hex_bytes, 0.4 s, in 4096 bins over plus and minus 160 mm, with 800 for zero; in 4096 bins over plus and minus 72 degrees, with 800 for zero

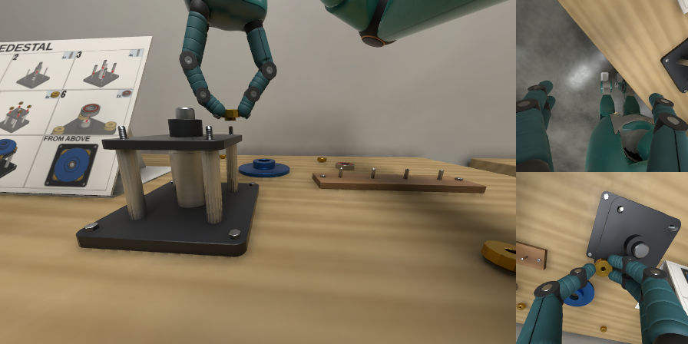R -34 -26 230, 0 100 -1, -96 0 -27, 16, tips 0 -17 145, 12 16 147, -12 16 146. L -264 -78 -13, 0 100 0, 76 0 65, 126, tips 0 75 145, 12 -74 147, -12 -74 147. Base. Camera 101, 0 26 97, 100 0 0

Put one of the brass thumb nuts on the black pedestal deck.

8048058A2800800800FDB800800800800800800800800800800800800800800800000800800800800800800800800800800800800
